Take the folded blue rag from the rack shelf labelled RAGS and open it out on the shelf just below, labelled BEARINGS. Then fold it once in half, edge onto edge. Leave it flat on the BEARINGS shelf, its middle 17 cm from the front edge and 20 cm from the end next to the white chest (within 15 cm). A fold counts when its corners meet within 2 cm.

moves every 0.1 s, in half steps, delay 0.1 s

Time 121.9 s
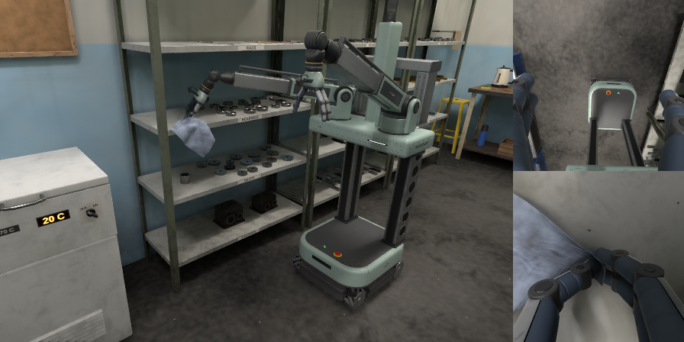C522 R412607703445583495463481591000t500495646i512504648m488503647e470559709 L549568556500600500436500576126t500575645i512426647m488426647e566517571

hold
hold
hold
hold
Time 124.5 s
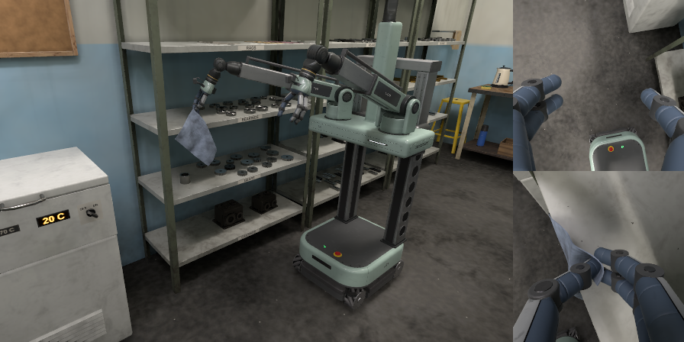C522 R426592686451587491465490593000t500495646i512504648m488503647e479545696 L529574568457588480456499590082t500554646i512455647m488455647e575530593

R550436452495502491500 L462528571490528535500t500491500i500512500m500512500
R552434452497502490500 L463530575490528535500t500491500i500505500m500505500
R553434449497502490500 L463528575490528535500t500491500i500505500m500505500
R552436452497502490500 L466530576490528535500t500489500
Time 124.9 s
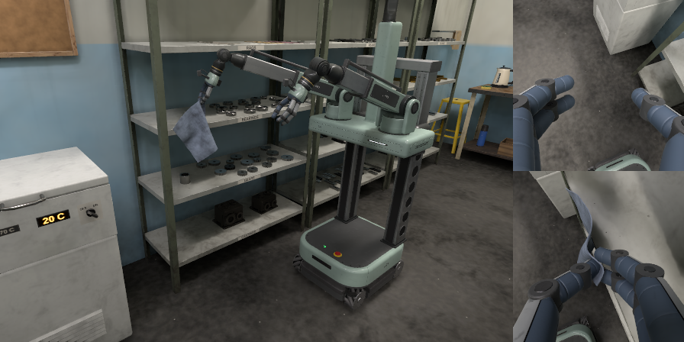C522 R434582678456589489466494594000t500495646i512504648m488503647e484535690 L522579580437576483472498596059t500543646i512467647m488467647e580541603

R550436452495504491500 L466530576492528534500t500498499i500503499m500503499
R548438459494506489500 L470530575494528533500t500487497i500512497m500512497
R546438462493508492500 L474530576495526531500t500496499i500503499m500503499
R545440469493512492500 L480530576499526528500t500485497i500509498m500509498
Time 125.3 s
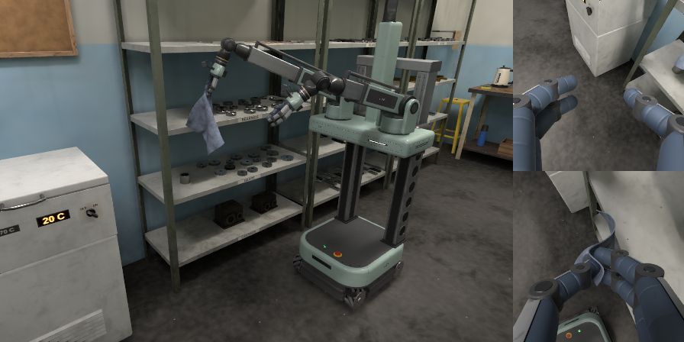C522 R443571669461591488468499595000t500495646i512504648m488503647e489524683 L515584594421560492489499599047t500535645i512472646m488472646e585553611

R544442473492516494500 L485532578500526527500t500501501i500495501m500495501
R541442476490520495500 L490532579502528527500
R538444481490522495500 L492532580504528526500
R538444481490522495500 L492532580504528526500
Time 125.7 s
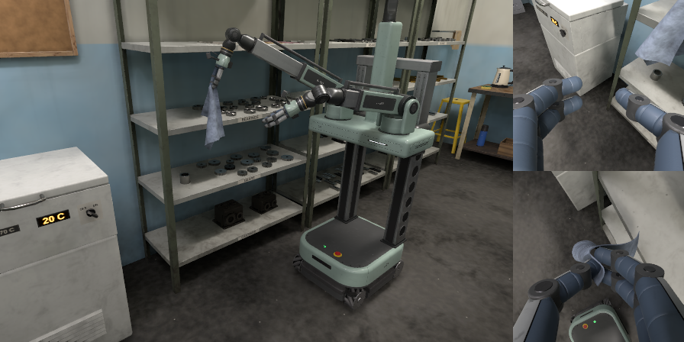C522 R451561664463592487477504597000t500495646i512504648m488503647e495515680 L512589608411546505505499600038t500528645i512474646m488474646e588565616

R538444481492520494500 L492532580504528526500
R538444481490520495500 L492534580502530527500
R535448484492520494500 L493530576502528525500
R525464488492514496500 L496520552501518516500
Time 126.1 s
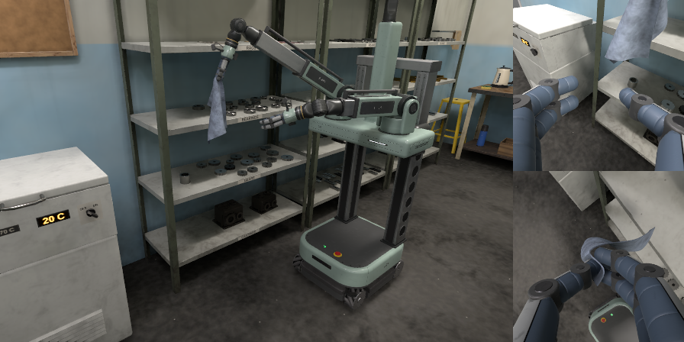C522 R458551661464592486490511599000t500495646i512504648m488503647e500507677 L510595623408531522523499597043t500531645i512471646m488471646e589576620

R513482494 L498508526
hold
hold
hold
